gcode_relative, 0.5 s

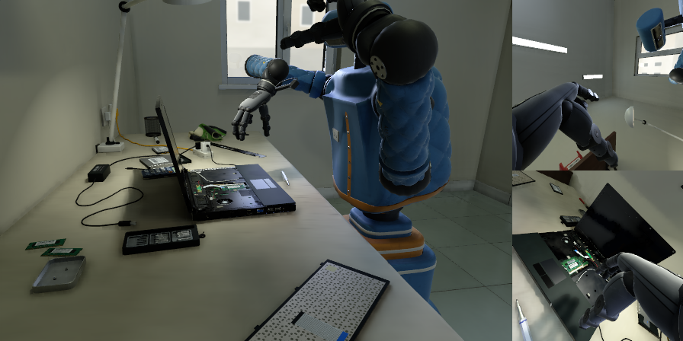R 484 27 153, 0 1 -100, 90 43 0, 84, tips 17 -4 124, 28 97 125, 6 97 125, -13 40 67. L 480 489 437, 64 -77 -3, 44 40 -80, 70, tips 16 12 122, 29 -104 124, 6 -44 75, -13 -41 66. Camera 651 1072 350, -16 -94 -29, -99 16 0

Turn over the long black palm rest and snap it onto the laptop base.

T1 G91 G1 X0.1 Y-0.2 Z0.6 A0.0 B0.0 C0.0 S96.0
T1 M100 (thumb) -0.2 -4.2 -1.2
T1 M100 (index) 0.5 4.1 -0.5
T1 M100 (middle) 0.0 3.8 0.1
T2 G91 G1 X0.0 Y0.0 Z0.0 A0.0 B0.0 C0.0 S69.4
